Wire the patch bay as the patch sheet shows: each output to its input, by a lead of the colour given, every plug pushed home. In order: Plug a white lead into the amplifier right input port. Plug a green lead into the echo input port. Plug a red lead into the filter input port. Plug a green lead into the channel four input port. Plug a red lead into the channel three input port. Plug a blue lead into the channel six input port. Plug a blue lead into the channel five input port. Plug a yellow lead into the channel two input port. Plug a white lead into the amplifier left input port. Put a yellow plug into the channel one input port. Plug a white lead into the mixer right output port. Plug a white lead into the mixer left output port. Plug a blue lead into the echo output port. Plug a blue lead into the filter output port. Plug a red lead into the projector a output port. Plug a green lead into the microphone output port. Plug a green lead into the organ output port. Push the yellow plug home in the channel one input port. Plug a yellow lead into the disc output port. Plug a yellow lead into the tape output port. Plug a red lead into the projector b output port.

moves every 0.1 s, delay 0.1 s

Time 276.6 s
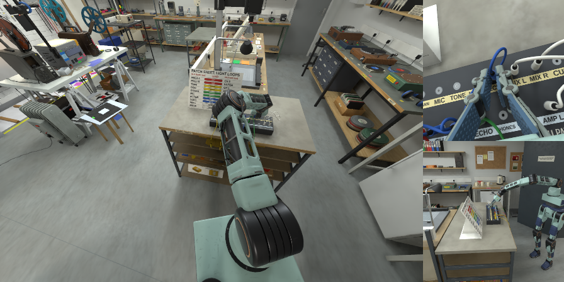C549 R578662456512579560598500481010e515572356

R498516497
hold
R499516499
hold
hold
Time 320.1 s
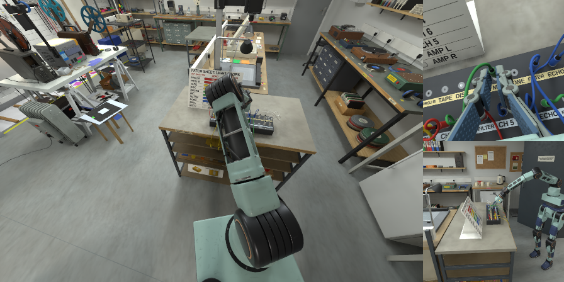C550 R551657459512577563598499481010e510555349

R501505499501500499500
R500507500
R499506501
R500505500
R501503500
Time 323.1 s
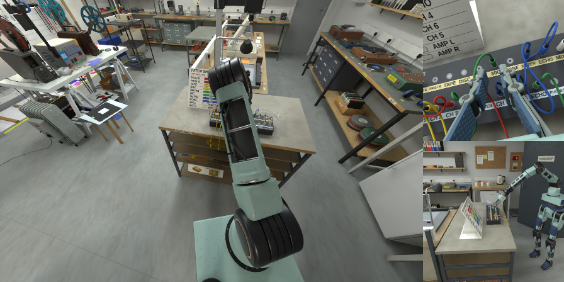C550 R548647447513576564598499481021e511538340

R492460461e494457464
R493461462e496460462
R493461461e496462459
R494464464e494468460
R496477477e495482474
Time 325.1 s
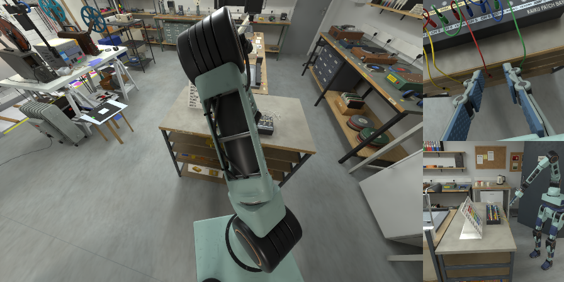C550 R547651395512583555598498482035e497523322

R519552491498500498500e481553540
R521554495498501498500e488558540
R522556496498501497500e493561537
R521554498499500497500e498560531
R520552499499500498500e503557526
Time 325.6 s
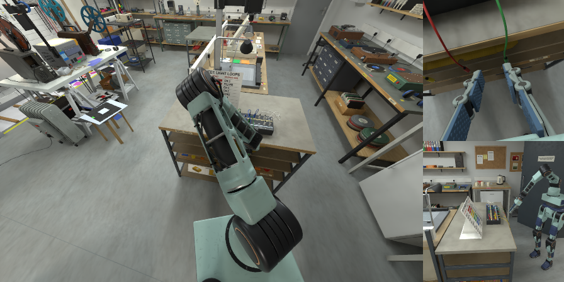C550 R559680392516584552598493481035e492554342

R518551501499500498500e505554521
R516547503499500498500e506550516
R512542507e506544511
R509536512
R505526512
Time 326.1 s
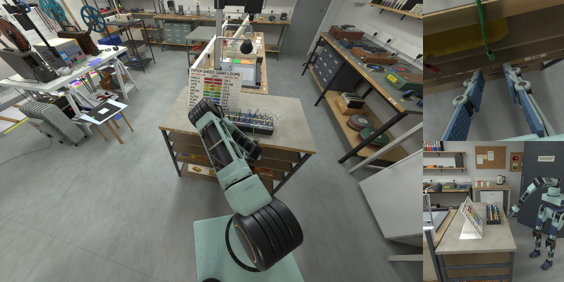C550 R566704395518584551598491481035e496579350

R502510507
hold
R499499500
hold
R501502504500500499488
R503505511501500498500
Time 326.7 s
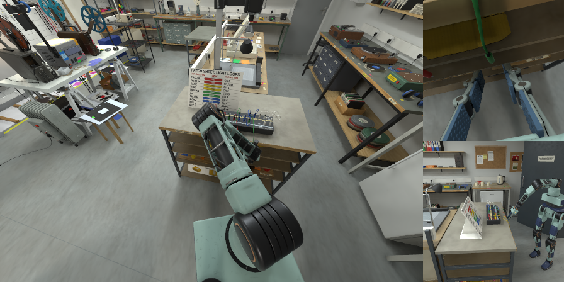C550 R567707396518584551598490481036e497582351

R503506516
R503504516501500499500
R503502511
R501500505
hold
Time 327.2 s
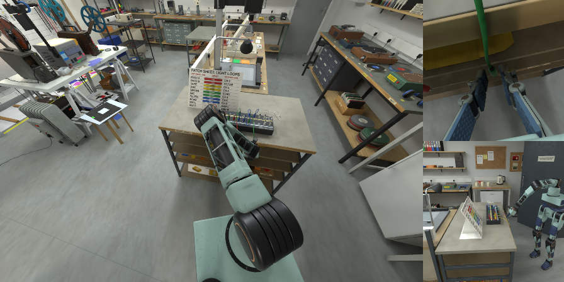C550 R569709403520583552598489481024e499584352

hold
R500500500500500500476
hold
hold
hold
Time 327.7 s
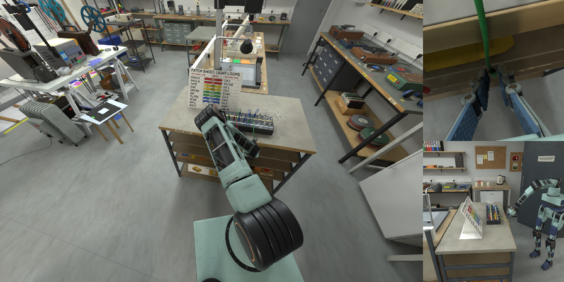C550 R568709403520583552598489481011e499584352

hold
hold
hold
hold
R500483494506500504500e497495499
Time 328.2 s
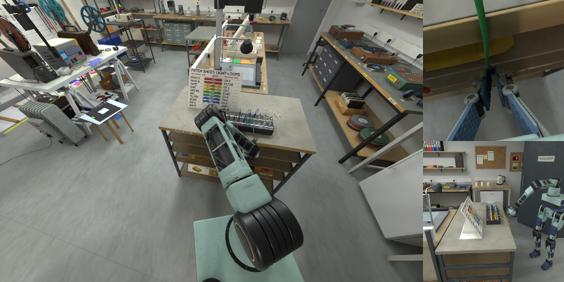C550 R568709403520583552598489481010e499584352

R500464489511499507500e497486498
R500450489511499506500
R500446493507500504500
R500442496e499449491
R499438498e497444485
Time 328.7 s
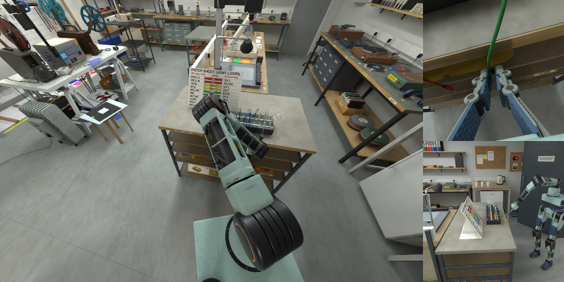C550 R568683399513576563598499481010e498566349

R496439501e497442480
R494440505e498441474
R491442510e500443469
R488443515e502446466
R485444519e504449463
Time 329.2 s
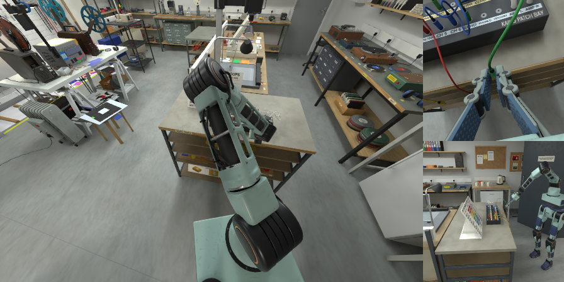C550 R564652403513576563598500481010e497536334

R483447524e508455464
R482454530e512465471
R482460535e513476480
R483468542e509490492
R482476548501499500500e501504505
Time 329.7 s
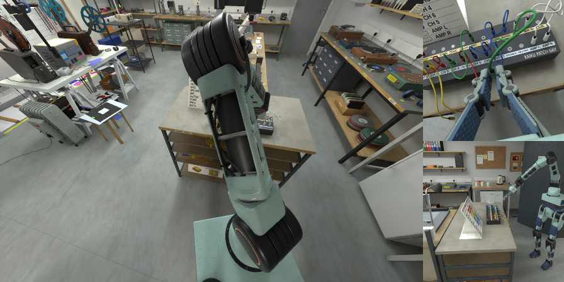C550 R555628420513577563598499481010e503520321

R481483554e491518517
R482489557
R484494556
R485499553
R488507545
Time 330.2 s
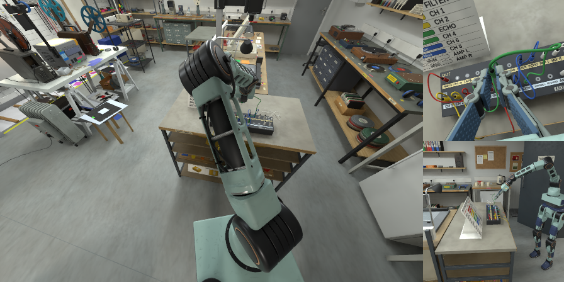C550 R546623449513577563598499481010e497536334

R490515537
R493525526
R496533516
R498538508
R501539503
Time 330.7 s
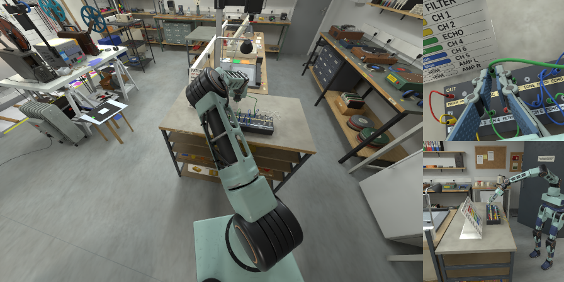C550 R542636462513576564598499482010e498551343

R501538500
R500535499
R500533498
R499529498
R500518499
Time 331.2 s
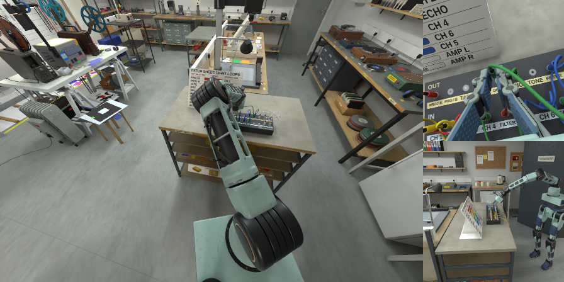C550 R542655462512576564598499481010e500559347

hold
hold
hold
hold
hold
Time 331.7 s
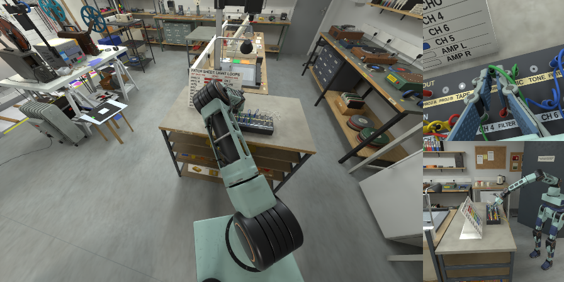C550 R542656462512576564598500482010e500560348

hold
R500501500502500500500
R500503499503500499500
R501504498
R501504499
R501505500
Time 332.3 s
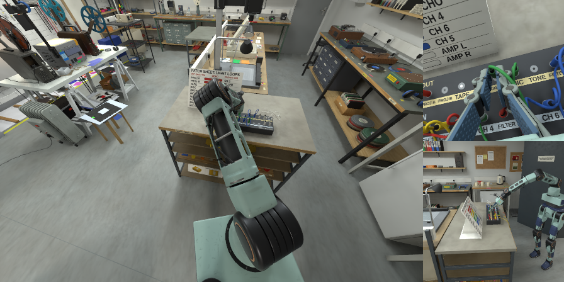C550 R542658461513574566598499482010e501559348

R500507500
hold
hold
R500502500500500500500
hold
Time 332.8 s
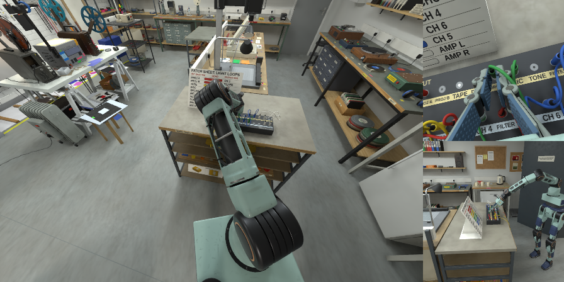C550 R542659461513574566598499482010e501559348

hold
R499507500
R499512500
R499515500
R499516500
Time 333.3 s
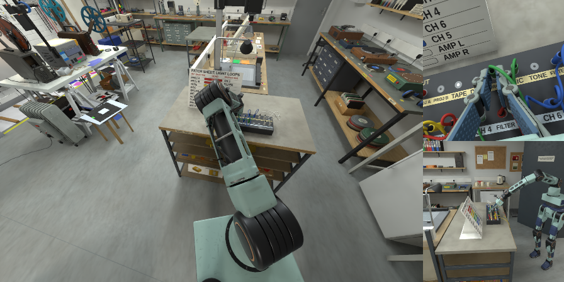C549 R542661462514573567598499481010e502560349

R499516500
hold
hold
R499511499
R499506499
R499501499
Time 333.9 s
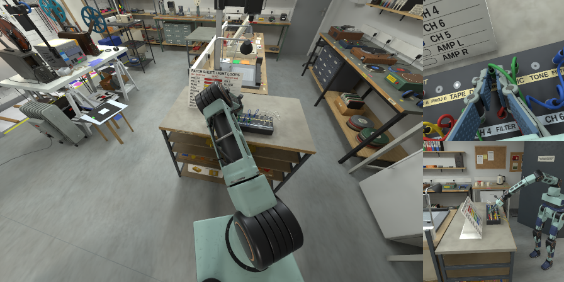C549 R542662462514573567598499481010e502561349

R499500499
R499500499499500500514
R499500499500500500511
hold
hold
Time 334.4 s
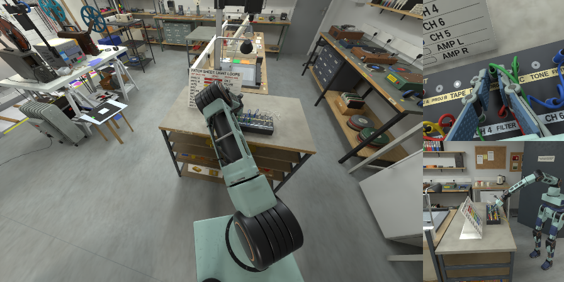C550 R542662461513574566598499481021e502560349

R500498499
R498491493
R497482486
R496473477
R494469471
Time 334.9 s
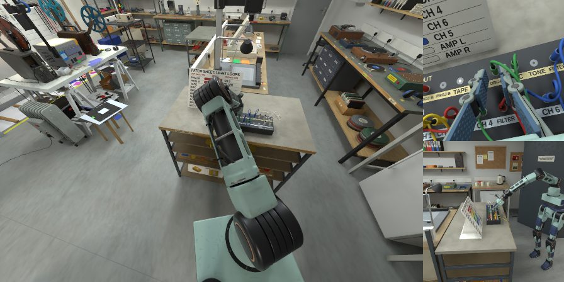C550 R541656457513574566598499481021e500552344

R493465466499500500500
R492463463
R492461460
R492462460
R492462460e501458459
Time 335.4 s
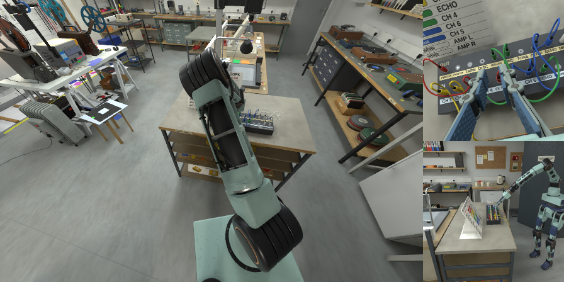C550 R537636438513574566598499481021e496528327

R493465464e504463460
R495479477
hold
hold
hold
